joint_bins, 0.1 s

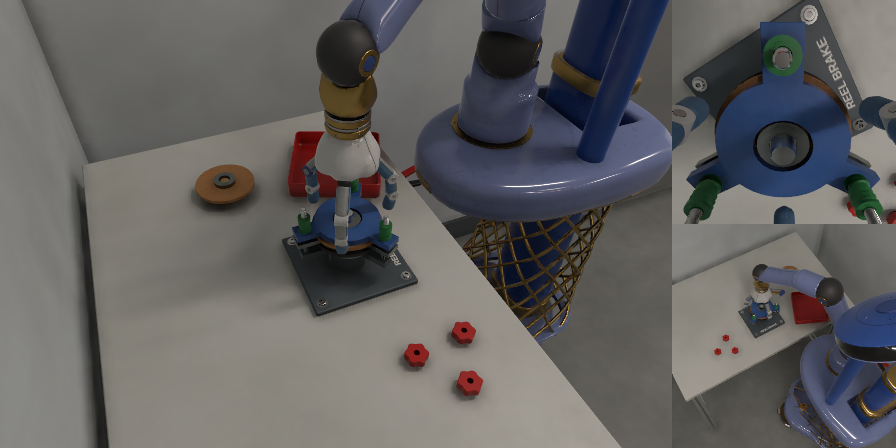R joints -39 22 -14 102 6 57 -99, 456 209 111, 0 0 -100, -52 85 0, 116, tips 0 -66 147, 57 33 147, -57 33 147. Torso joints 498. Camera 673 758 647, -25 -68 -69, -94 35 -1

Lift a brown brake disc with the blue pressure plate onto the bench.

128 130 129 130 128 125 128 208 128 128 128 128 128 128 128 128 128 128
